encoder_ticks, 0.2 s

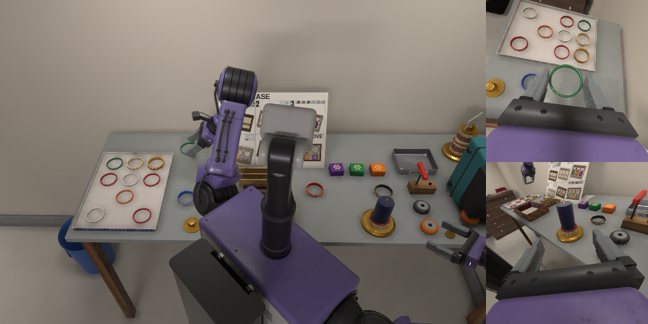R joints 82 45 73 59 152 92 -138, 583 -179 877, -8 97 -21, 100 8 0, 94. L joints 154 10 -45 120 -34 -58 -33, 214 605 933, -55 49 -68, 67 74 0, 66. Torso joints 671. Base. Camera -271 -296 1858, 44 55 -71, 76 -65 -2
2979,2556,2877,2725,3777,3090,479,94,3796,2161,1538,3418,1657,1389,1677,66,671,0,0,2048

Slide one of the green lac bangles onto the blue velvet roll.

2979,2556,2877,2725,3778,3090,479,94,3801,2103,1636,3429,1661,1387,1668,65,671,0,0,2048
